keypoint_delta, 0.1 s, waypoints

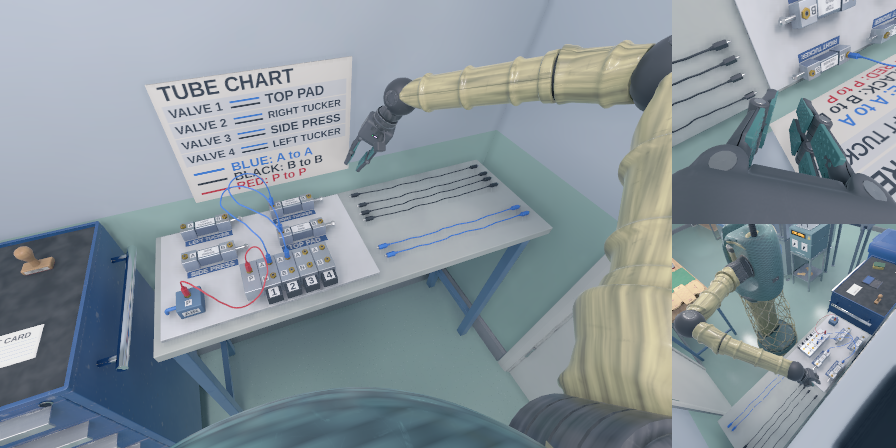R 59 567 790, -43 89 14, -86 -45 24, 28. Base. Head -18 47. Camera 765, 0 73 68, 100 0 0

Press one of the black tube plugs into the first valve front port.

R533526516462485446486491490 B501500500 E502500
